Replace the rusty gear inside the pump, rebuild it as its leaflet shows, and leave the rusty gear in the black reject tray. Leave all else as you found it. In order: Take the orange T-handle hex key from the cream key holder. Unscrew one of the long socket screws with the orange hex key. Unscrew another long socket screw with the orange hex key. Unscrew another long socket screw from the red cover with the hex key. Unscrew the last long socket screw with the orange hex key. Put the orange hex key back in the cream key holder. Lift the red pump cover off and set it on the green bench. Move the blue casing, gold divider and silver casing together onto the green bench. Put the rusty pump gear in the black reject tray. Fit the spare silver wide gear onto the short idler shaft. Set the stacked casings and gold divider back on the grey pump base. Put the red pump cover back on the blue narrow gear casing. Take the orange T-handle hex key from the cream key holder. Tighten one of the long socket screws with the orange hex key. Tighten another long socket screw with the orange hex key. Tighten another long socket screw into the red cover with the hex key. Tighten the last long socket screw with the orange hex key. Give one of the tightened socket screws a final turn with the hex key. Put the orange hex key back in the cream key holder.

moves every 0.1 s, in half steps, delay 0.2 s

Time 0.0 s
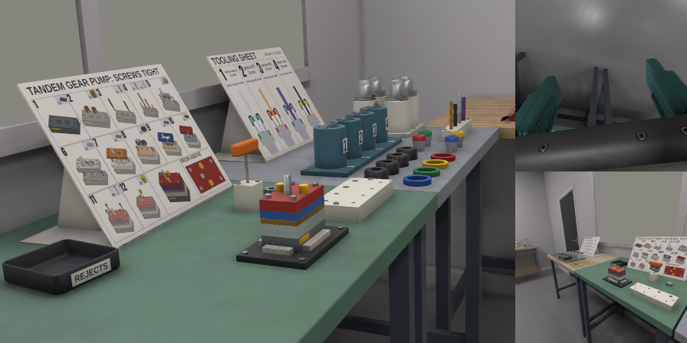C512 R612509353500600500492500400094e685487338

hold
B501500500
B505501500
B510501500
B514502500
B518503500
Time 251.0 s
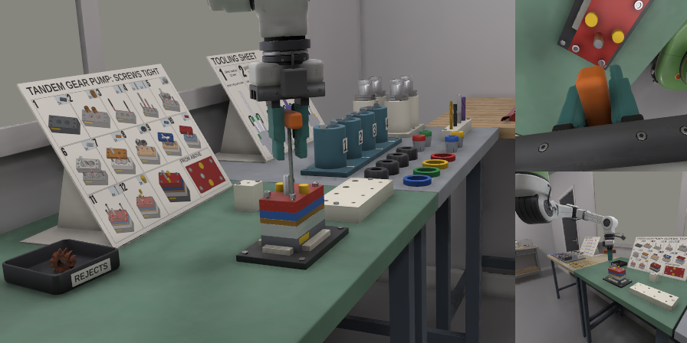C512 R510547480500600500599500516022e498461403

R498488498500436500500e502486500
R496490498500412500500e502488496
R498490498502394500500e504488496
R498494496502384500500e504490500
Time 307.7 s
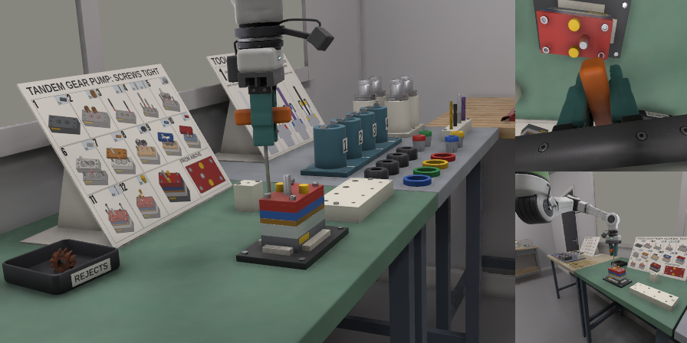C512 R502542483500600500493500400022e499447409

R498498500502402500500e500506496
R500498500500424500500e492534483
R500500500500458500500
R500500500500486500500
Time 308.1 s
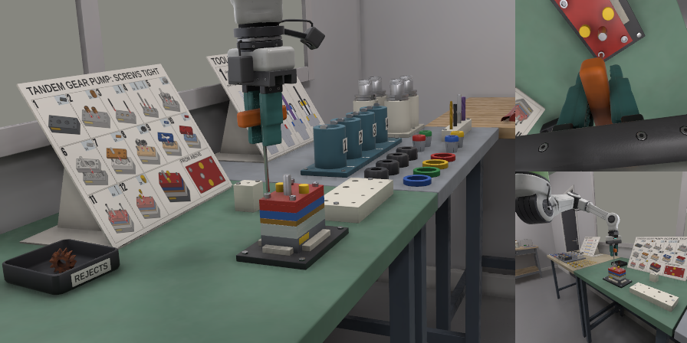C512 R502542484500600500568500426022e500445410

hold
hold
R500498498
hold
R500502498500498500500
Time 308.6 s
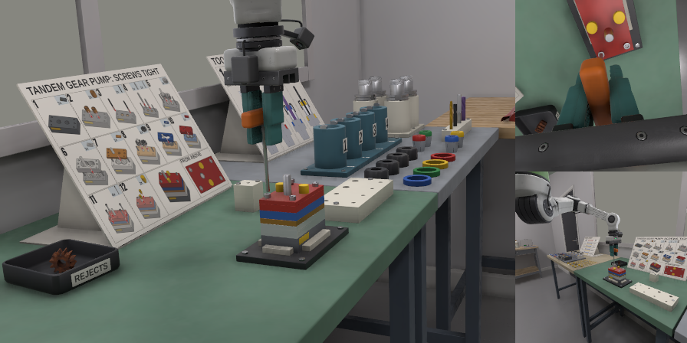C512 R502542484500600500580500440022e499448409

R500506500
R500508500
R500508500500506500500
R500504500500530500500
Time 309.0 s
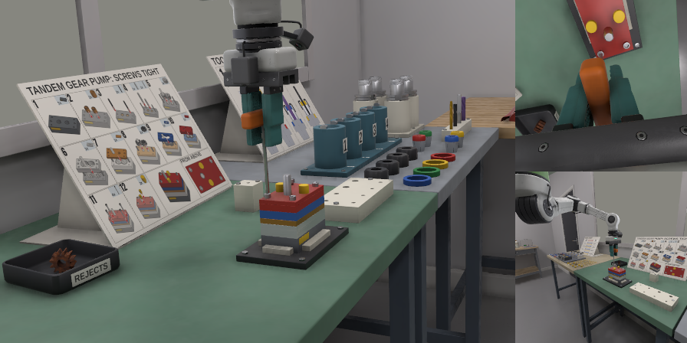C512 R502542483500600500581500441022e499449408

R500502500500560500500
R500502500500588500500
R500502500500608500500e497518494
R500502500500618500500
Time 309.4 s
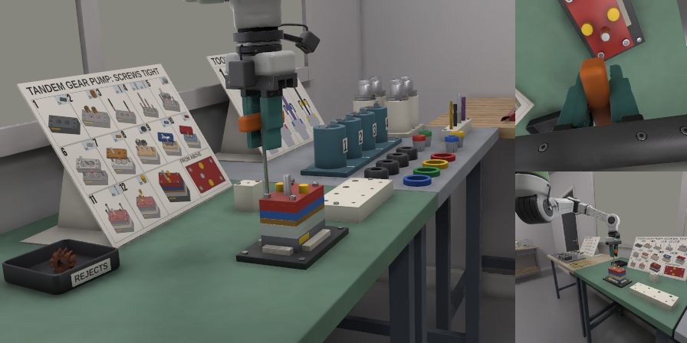C512 R501543483500600500559500419022e498452407

R500502500500620500500e498516496
R500502500498620500500
R500502500498620500500e498512496
R500502500500620500500
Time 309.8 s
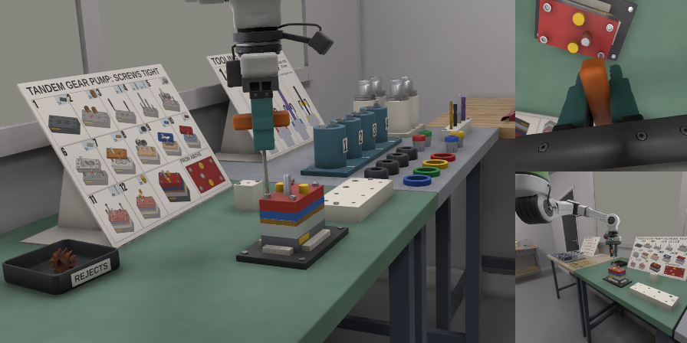C512 R501543483500600500488500401022e498454406

R500502500500620500500e498516498
R500502500498620500500
R500502500500620500500e498512500
R500502498500620500500
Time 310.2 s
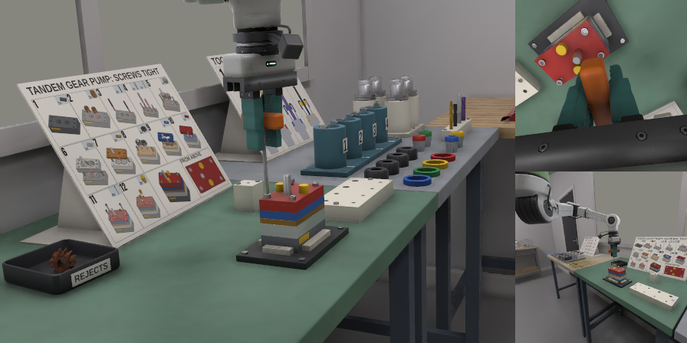C512 R501543483500600500416500446022e498458405

R502502500500620500500e500508496
R500502500500620500500
R500502500500620500500e500508498
R500502498500620500500
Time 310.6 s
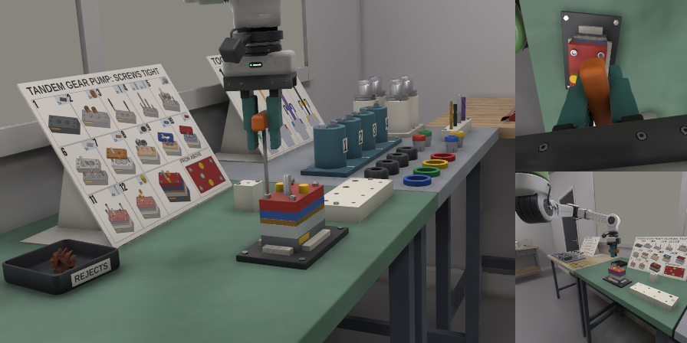C512 R501543483500600500405500531022e497460405

R502502498500620502500e500506498
R500502500500620502500
R500502500500618500500e500504498
R500502500500618500500
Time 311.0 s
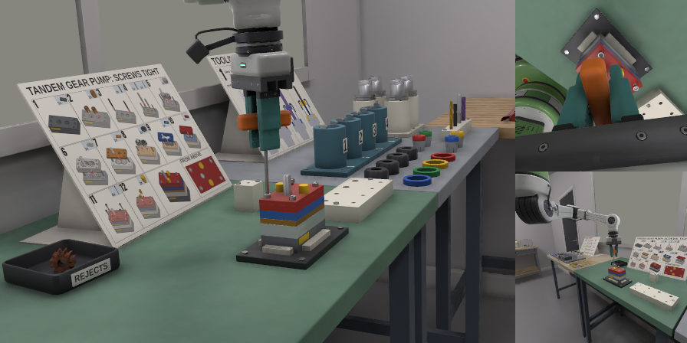C512 R502543483500600500465500594022e497462404

R500502500500620500500e500506498
R500502500500620500500
R500502500500616500500e500504498
R500502500500600500500
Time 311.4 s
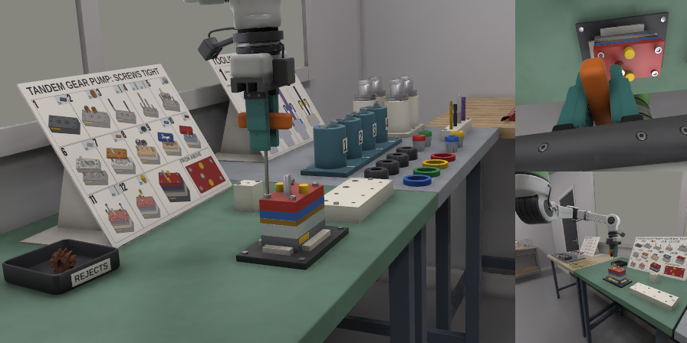C512 R502544483500600500550500587022e497463404

R500502500500578500500
R500500500500544500500
hold
hold
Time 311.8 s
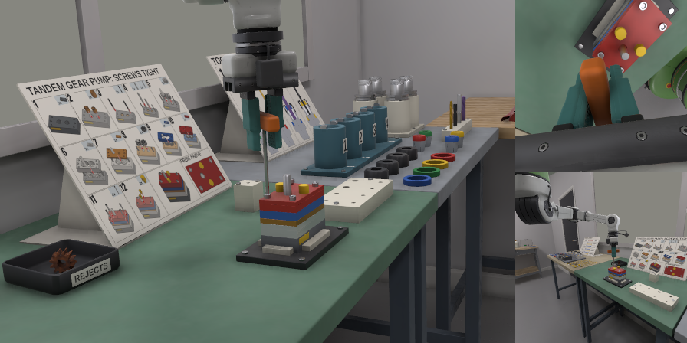C512 R501544483500600500595500531022e497465403

hold
R500500500500484500500
R500498500500468500500e500492500
R500494500500476500500
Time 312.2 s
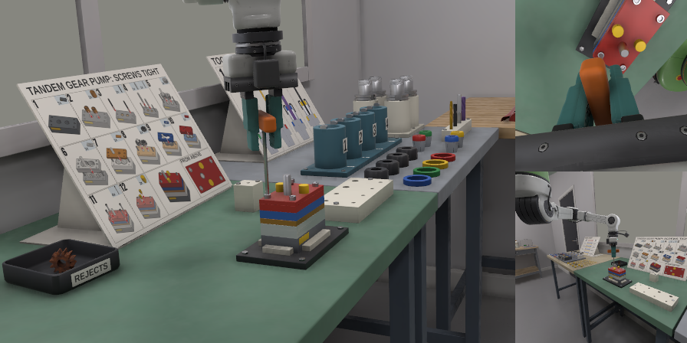C512 R501544483500600500597500525022e497465403

R502490500500486502500
R502488500500470502500
R500488500500442500500
R500486502500412500500e501486506
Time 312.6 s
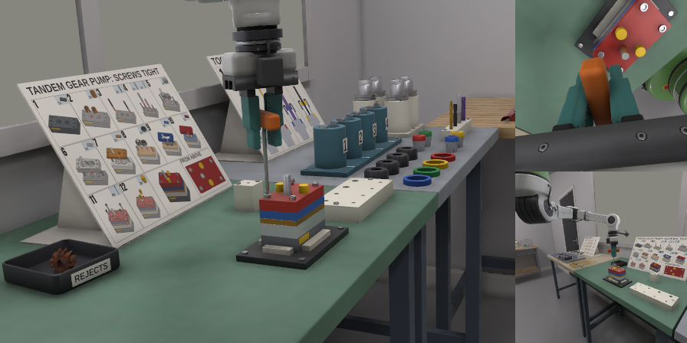C512 R502543483500600500592500540022e497464403

R502482504500392500500e502476504
R505480507500386500500e501476510
R505482509500384500500e501476508
R506484513500382500500e500478514
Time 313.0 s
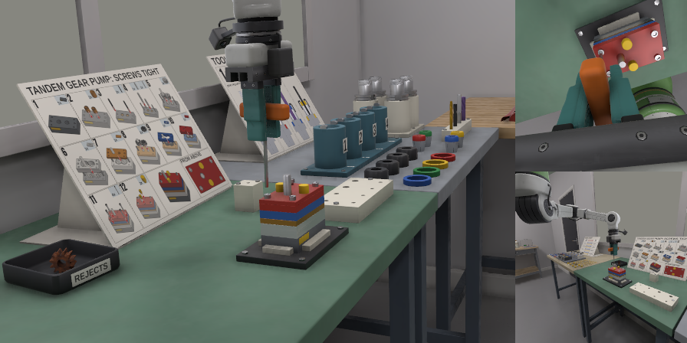C512 R502540484500600500553500585022e498460404

R510490515500382500500e500482516
R508494517500382500500e499484522
R510498519500382500500e499484522
R510500519500382500500e499484524
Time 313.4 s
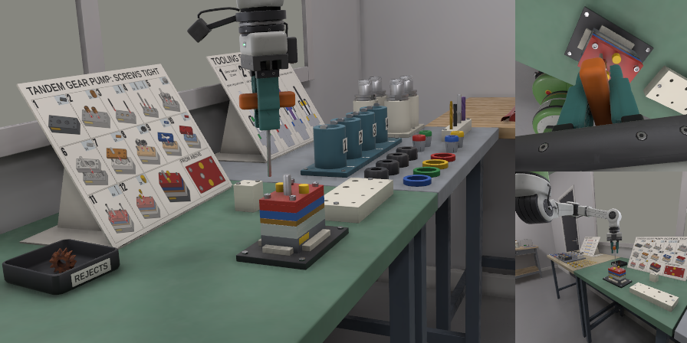C512 R503537486500600500469500595022e498456407

R512500521500382500500e499484526
R511498523500382500500e499482528
R510500521500382500500e501480528
R512500521502382500500e503480528
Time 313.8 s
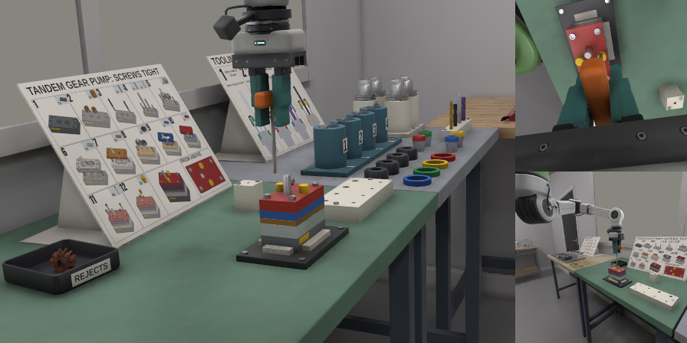C512 R505536490500600500407500537022e497453412

R513498523502382500500e503482528
R512498521500382500500e504480532
R510498519500382500500e503482528
R510500519500382500500e505478528
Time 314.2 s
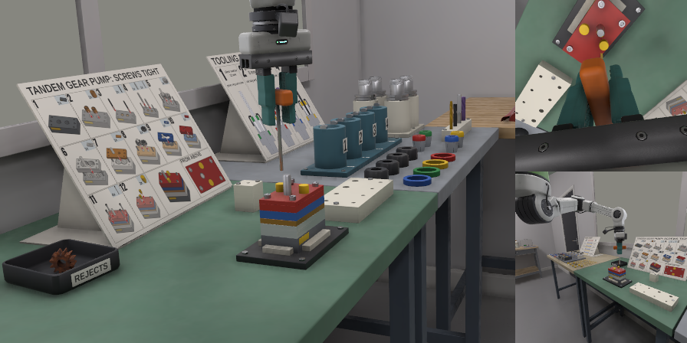C512 R508537495500600500412500453022e498449418

R510498517502382500500e507478527
R508498515502382500500e509476523
R507498511502382500500e508478521
R505500509500382500500e511474523
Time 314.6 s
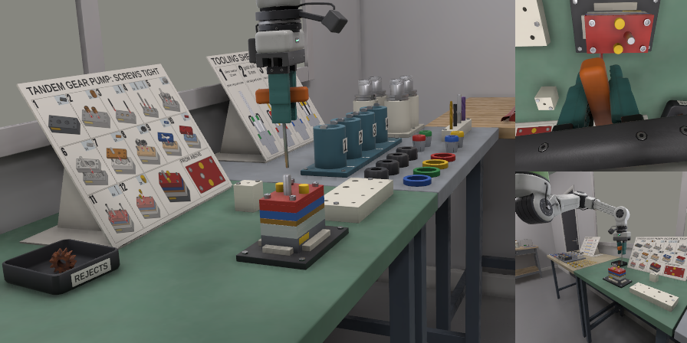C512 R510537499500600500480500402022e499444425

R505500506500386500500
R502498504500402500500e498504502
R502498502502424500500e488530487
R500500500500456500500
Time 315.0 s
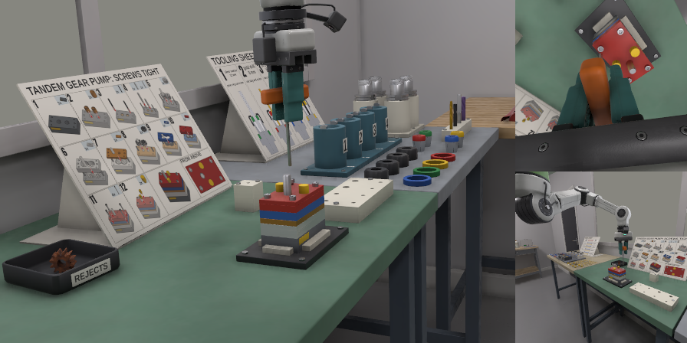C512 R511537501500600500562500421022e501439429

hold
R500498500500498500500
hold
R500502500
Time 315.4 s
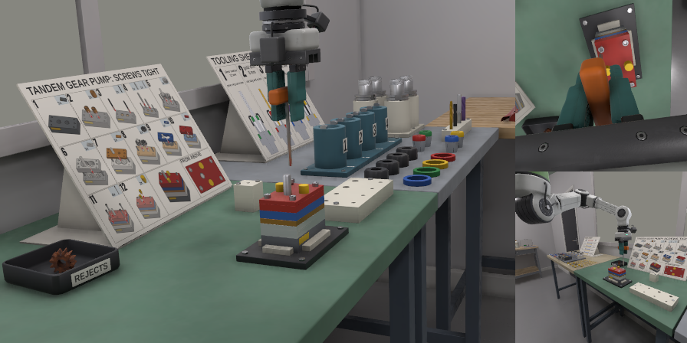C512 R511537502500600500586500448022e499442428

R502512500500502500500
R500522500
R500524500500502500500
R500520500
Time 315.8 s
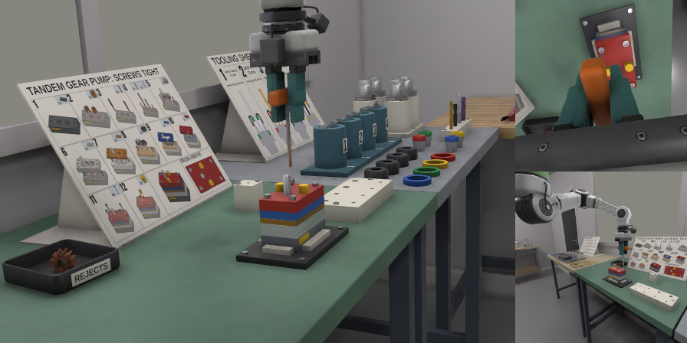C512 R511538502500600500585500448022e499443428

R500514500
R500508500500504500500
R500504500500528500500
R500502500500558500500
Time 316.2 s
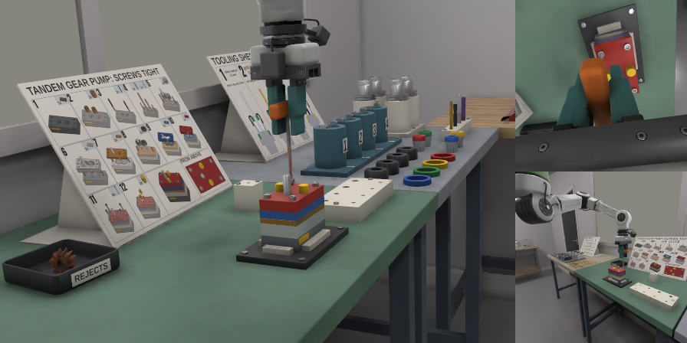C512 R511542501500600500585500447022e498446429

R500502500500586500500e496516496
R500502500500604500500
R500502500500612500500e495518494
R500502500500614500500
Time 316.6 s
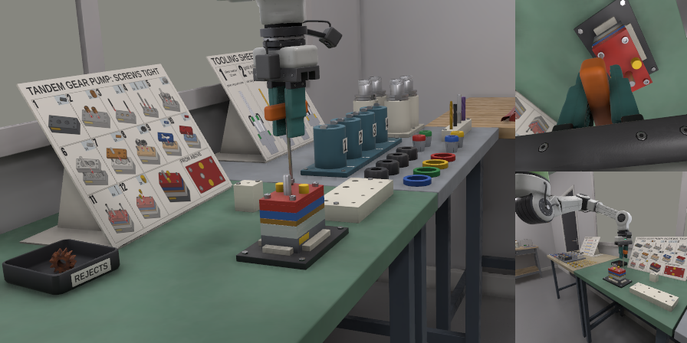C512 R511543501500600500559500419022e497449428

R500502500500616500500e495520493
R500502500500616500500
R500502500500614500500e495520493
R500502500500614500500e498512498
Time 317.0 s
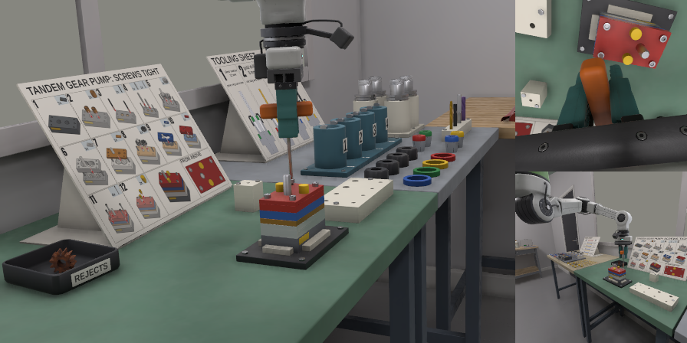C512 R511543502500600500479500402022e496453427

R500502500500616500500
R500502500500616500500e498516496
R500502500500616500500
R500502500500616500500e498514496
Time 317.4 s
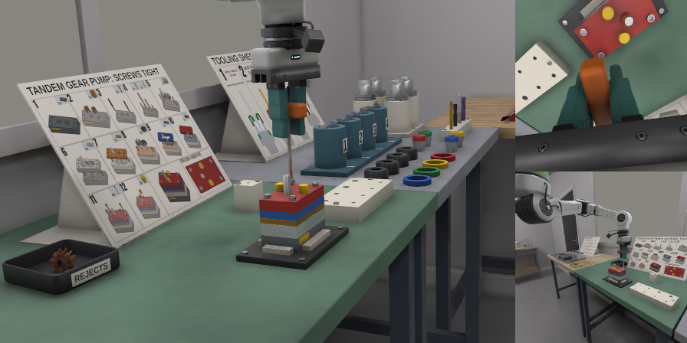C512 R511543502500600500413500451022e496456425

R500502500500614500500
R500502500500614500500e497512494
R500502500500616500500
R500502500500616500500e498510496
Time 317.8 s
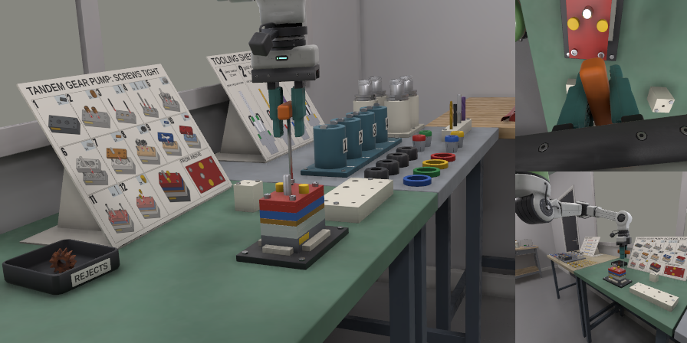C512 R511543502500600500409500542022e495460424

R500502500500614500500
R500502500500614500500e500504498
R500502500500614500500
R500502500502616500500e500508496
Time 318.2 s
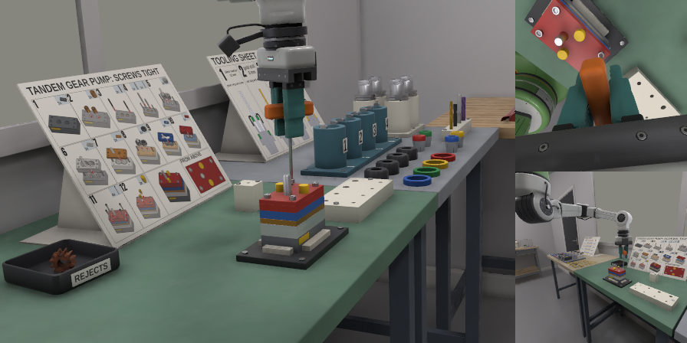C512 R511543502500600500462500593022e495462424

R500502500502616500500
R500502500500614500500e497508494
R500502500500614502500
R500502500500610500500e500504498
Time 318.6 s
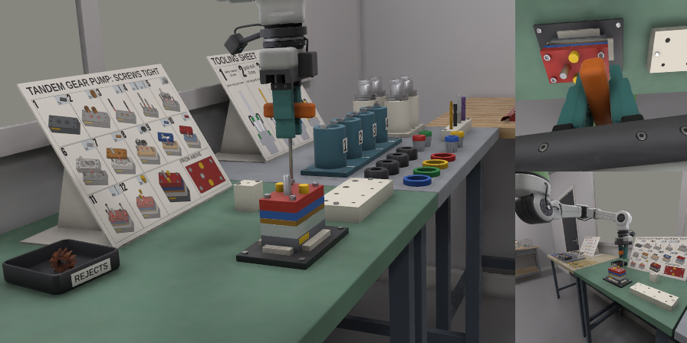C512 R511543501500600500545500589022e494463423

R500502500500596500500
R500500500500574500500
R500500500500542500500
hold
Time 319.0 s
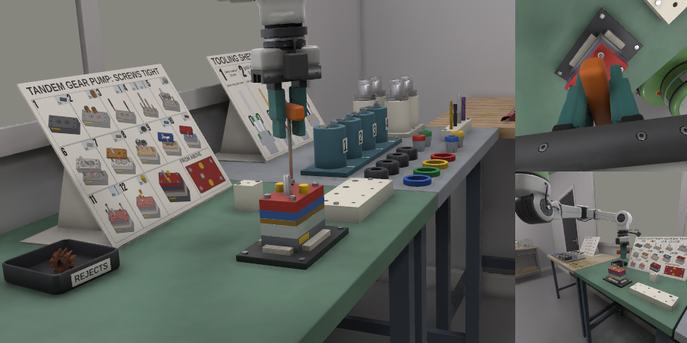C512 R511543501500600500595500531022e494464423

hold
hold
R500496500502490500500
R500490500502478500500e502488498
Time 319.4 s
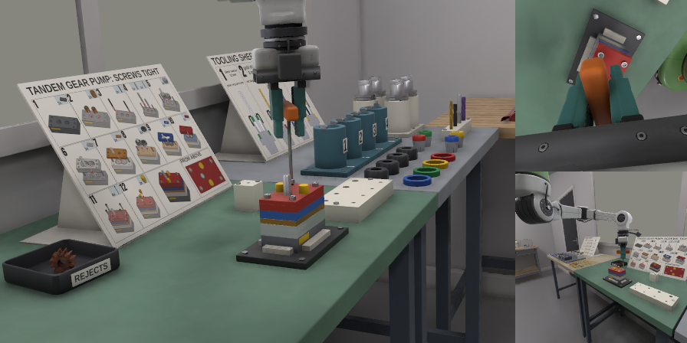C512 R511543501500600500599500513022e494465423

R500486500500458500500e502482502
R500488500500436500500e502484504
R502490500500412500500
R502490500500394500500
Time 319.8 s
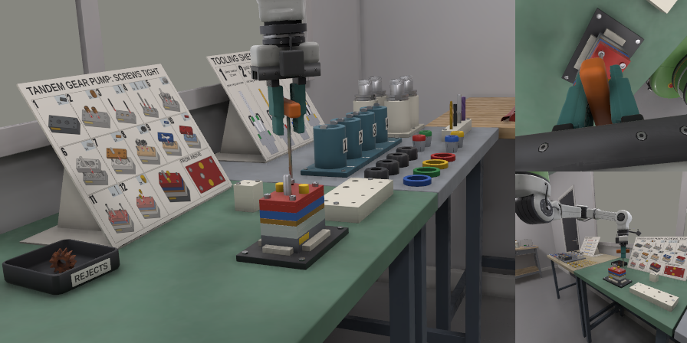C512 R511541501500600500596500529022e495463423

R500494500500386500500e502486504
R500498500500384500500
R500498502500382500500e503484506
R500498500500382500500
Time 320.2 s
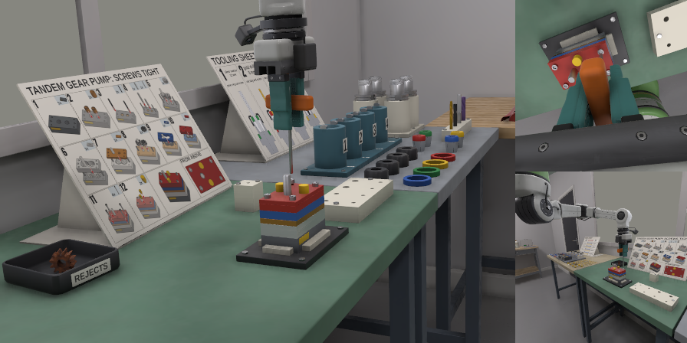C512 R511540501500600500551500586022e495461423

R500500500500384500500e503486506
R502500500500384500500
R500498502500382500500e503484508
R500498500500382500500
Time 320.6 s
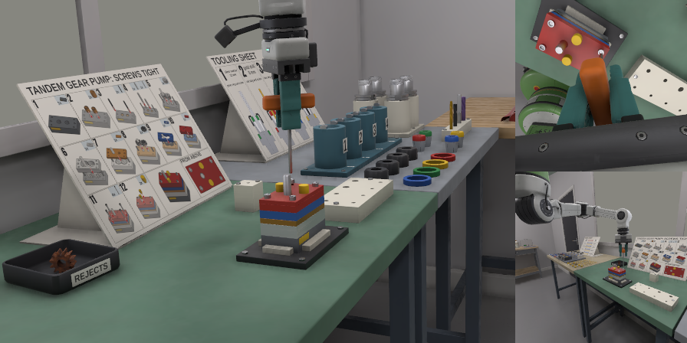C512 R511540502500600500467500594022e495458424

R500500500500384500500e502486504
R500500500500384500500
R500498500500382500500e502484504
R500498500500382500500e505478506
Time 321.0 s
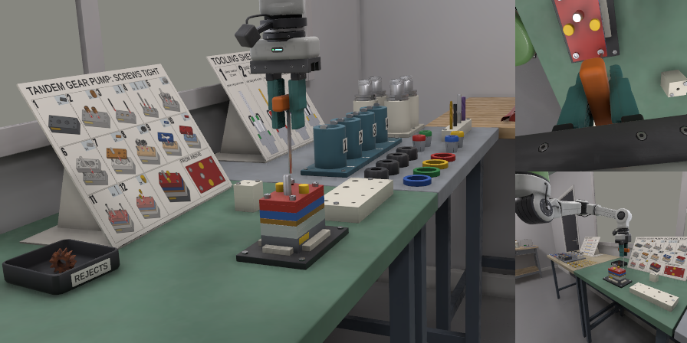C512 R511540502500600500407500536022e496455425

R500500500500382500500
R500500500500382500500e505482506
R500498498500384500500
R502498500500384500500e505478506
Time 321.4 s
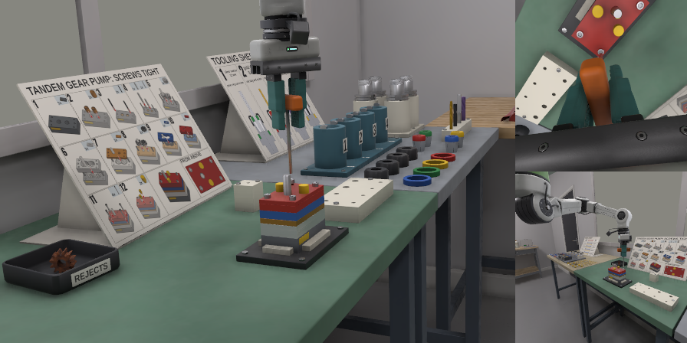C512 R511540502500600500413500451022e497452426

R502500500502382500500e507474507
R500500500502382500500
R500498500500382500500e507478507
R500498500500386500500
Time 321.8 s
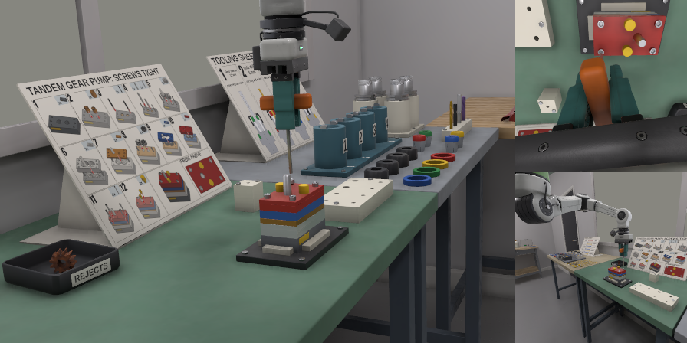C512 R511540502500600500481500402022e498447427

R500498500500402500500e500502498
R502500498500424500500e490530487
R500500498500458500500
R500498500500486500500e495514493
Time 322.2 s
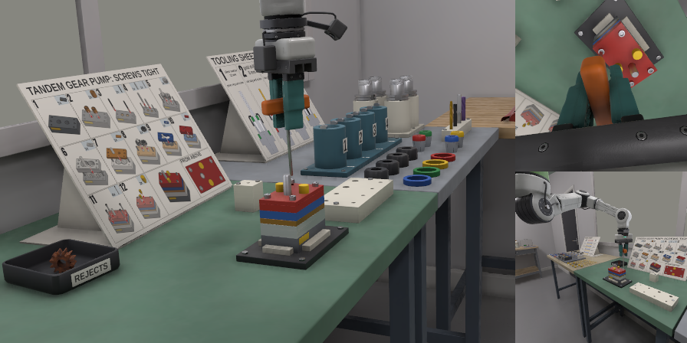C512 R511540502500600500558500419022e499445428

hold
hold
R500500500
hold
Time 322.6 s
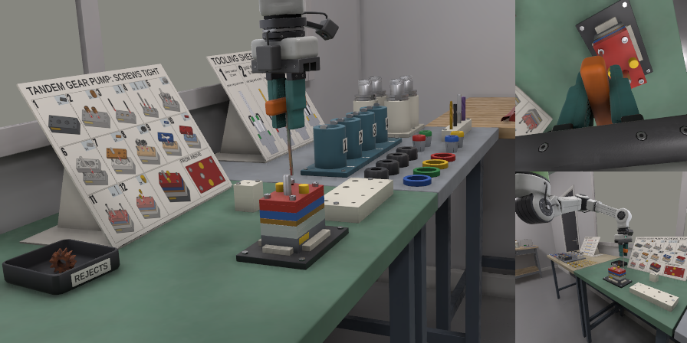C512 R511539501500600500573500431022e497449427

R500506498
R500510498
R500510500
R500508502500504502500
R500504500500528502500
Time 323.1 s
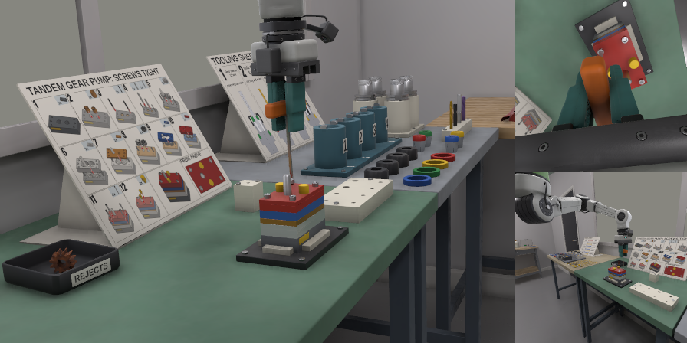C512 R511541501500600500572500431022e497450427

R500502500500558500500
R500502500500588500500e498512496
R500502502500610500500
R500502502500620500500e495518494
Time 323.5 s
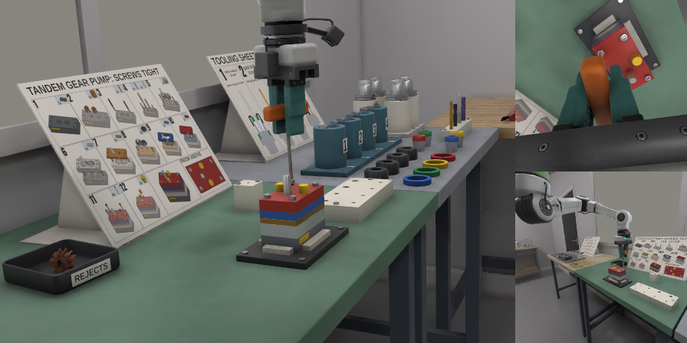C512 R511542501500600500549500413022e496452426

R500502502500620500500
R500502502500620500500e498514496
R500502500500620500500
R500502500500620500500e497516494
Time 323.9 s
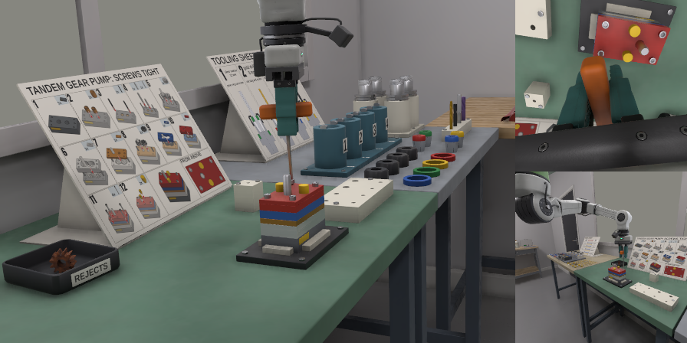C512 R511542502499600500465500406022e496455425

R500502500500618500500
R502502500500618500500e498514498
R502502500500620500500
R502502500500620500500e498514496
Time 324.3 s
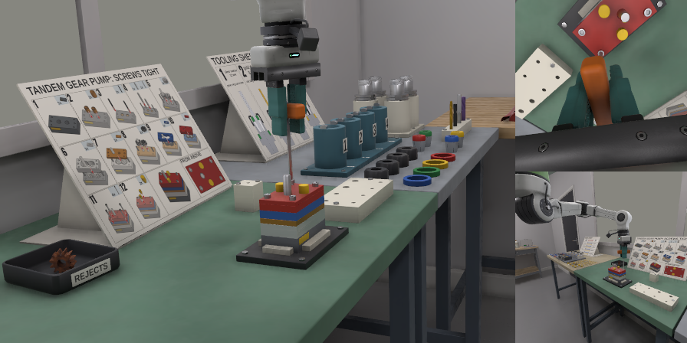C512 R511542502500600501409500458022e495458424

R502502500500620500500e498512498
R500502500500620500500
R500502500500620500500e500508500
R500502500500620500500
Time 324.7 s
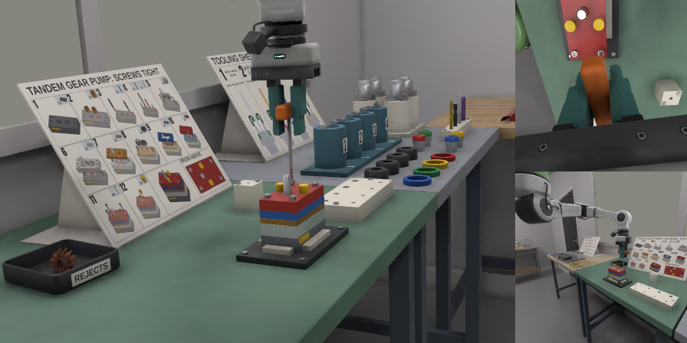C512 R511542502500600501410500544022e495461424

R502502498500620502500e500506500
R500502498500620502500
R500502498500620500500e500506498
R498502498500620500500
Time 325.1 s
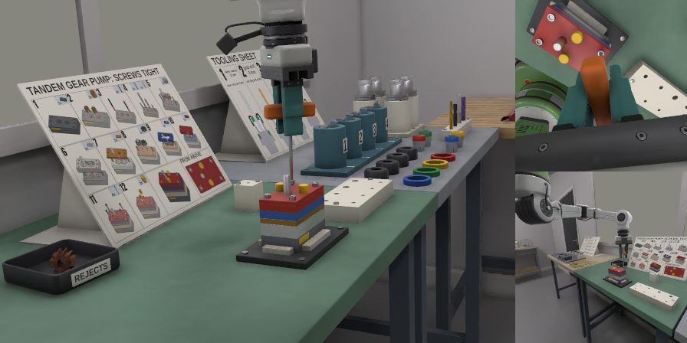C512 R511542502500600500478500598022e495463423

R500502498500620500500e500506500
R498502500500620500500
R498502500500616500500e498510496
R498502500500600500500
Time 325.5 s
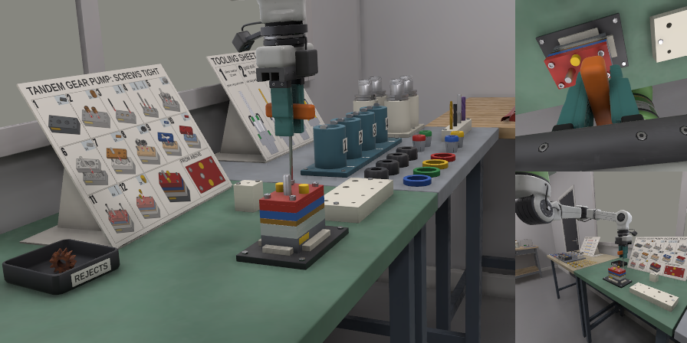C512 R511542501500600500570500571022e494465423

R500502500500576500500e500498500
R500502500500544500500
hold
hold
